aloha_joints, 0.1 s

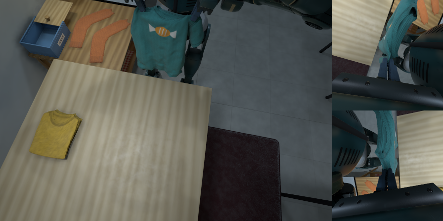R joints 101 44 -61 130 -51 97 -6, 245 -106 409, -15 23 -96, 97 23 -10, 4. L joints 119 44 -74 135 -49 85 20, 228 86 409, -4 -25 -97, -97 -22 10, 5. Torso joints 428. Base. Camera 774 118 884, -33 -6 -94, -28 96 4
[2.069, 0.771, -1.299, 2.348, -0.861, 1.476, 0.350, 0.05, 1.770, 0.760, -1.067, 2.261, -0.883, 1.698, -0.108, 0.04, 0.428, 0.000, 0.000, 0.000]

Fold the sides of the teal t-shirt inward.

[2.072, 0.771, -1.294, 2.340, -0.855, 1.484, 0.347, 0.04, 1.773, 0.760, -1.059, 2.256, -0.875, 1.707, -0.105, 0.00, 0.404, 0.000, 0.000, 0.000]
